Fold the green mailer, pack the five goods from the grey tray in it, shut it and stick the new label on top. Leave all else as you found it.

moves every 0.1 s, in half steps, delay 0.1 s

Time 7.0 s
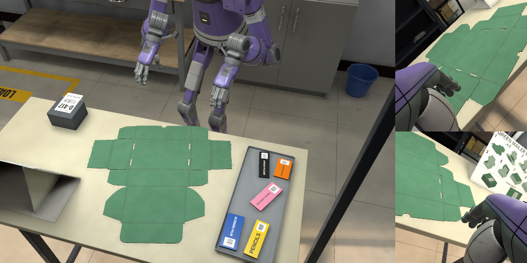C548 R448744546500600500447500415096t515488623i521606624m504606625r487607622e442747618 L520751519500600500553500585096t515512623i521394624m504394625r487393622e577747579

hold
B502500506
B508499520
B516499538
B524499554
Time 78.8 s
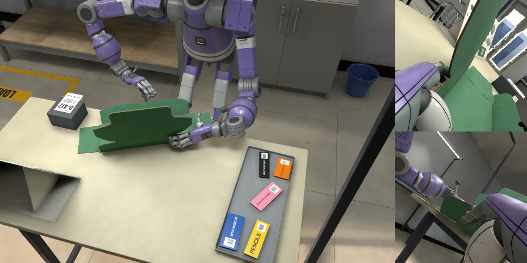C548 R439791563550567445545426451096t515488623i521606624m504606625r487607621e376713623 L481770496432526568569491572096t515536606i521370607m504369608r488369604e555768550

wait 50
R513494485500516500500
R528490471503530500500
R536488465504536502500
R536488465504536502500 L500500497
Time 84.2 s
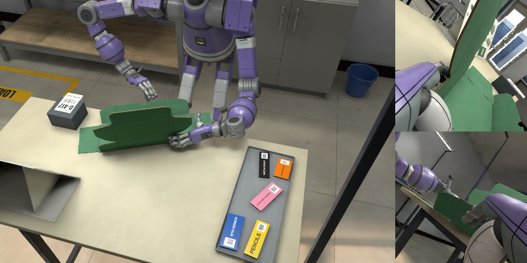C548 R443789558540568439537427443096t515488623i521606624m504606625r487607621e376715622 L481770496432526568569491572096t515536606i521370607m504369608r488369604e555768550

R537488466504538502500 L498496484510500500500
R537488466504538502500 L495492471522498498500
R536488465505538504500 L495488464528496496500
R535488463505536504500 L495488461528496496500
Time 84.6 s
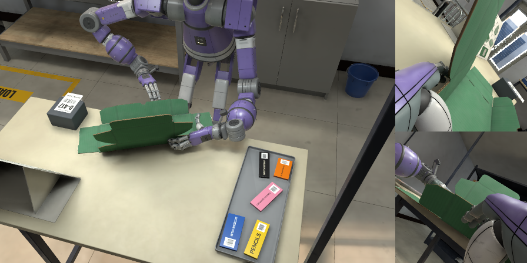C548 R449787552524570433523429434096t515488623i521606624m504606625r487607621e377721618 L480769492431520570568483571096t515536606i522370607m504369608r488369604e553767547

R530488467505528504500 L495488461528496496500
R521488468504518502500 L496488462526496498500
R517486467504510502500 L496488462526496498500
R517486467503508500500 L498488461528496496500
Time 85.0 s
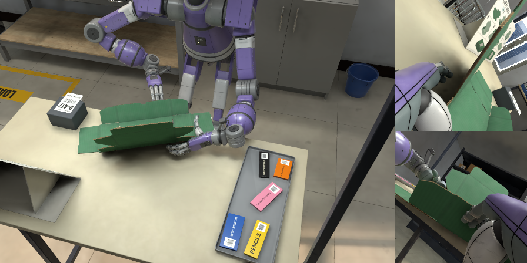C548 R455784544511573433512432428096t515488623i521606624m504606625r487607621e381732611 L479766484430506571566467568096t515536606i522370607m504369608r488369604e550761537

R517490467503510500500 L498488461528496496500
R518494468501510502500 L497492467526496498500
R521494468501510502500e521528458 L497500477517498499500
R521496468500510500500 L499510488507500499500
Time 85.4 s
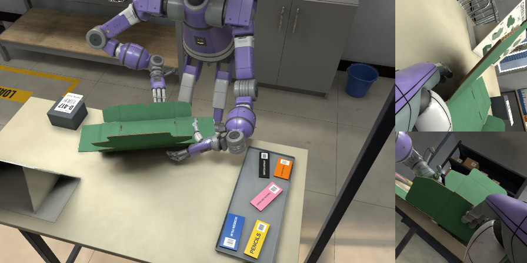C548 R458783538506574433508433426096t515488623i521606624m504606625r487607621e383736606 L479764477428495570564454562096t515536606i522370607m504369608r488369604e548757532

R521496466502512499500 L499510496502500499500
R521498466503512500500
R521496466501510502500
R520496467501510502500
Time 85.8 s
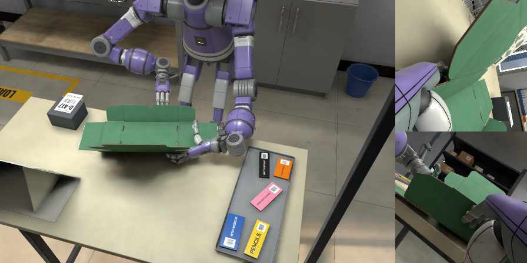C548 R462782530501575434501434425096t515488623i521606624m504606625r487607621e390743596 L479765476428494570563453561096t515536606i522370607m504369608r488369604e547755530

R518494468503510500500
R512492470504508499500
R505488471507504499500
R501486472512500499500e499486473 Li499500500
